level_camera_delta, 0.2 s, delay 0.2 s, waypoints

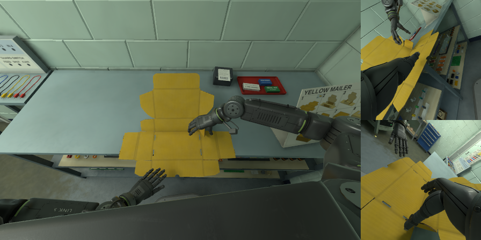R 94 551 292, -3 100 0, -100 -3 -2, 81, tips 15 -9 104, 18 89 104, 4 90 106, -11 90 102, -25 89 85. L -120 634 68, 14 98 16, -64 21 -74, 25, tips 46 -88 62, 23 -121 82, 4 -129 86, -15 -121 82, -34 -103 72. Base. Head -7 56. Camera 1458, 0 83 55, 100 0 0

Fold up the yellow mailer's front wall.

R446529496500501499500t497498500i500500500m500501500r500499500l501498501 L478516482500500500499t501500500i500500500m500500500r500501501l500499498 B500500500
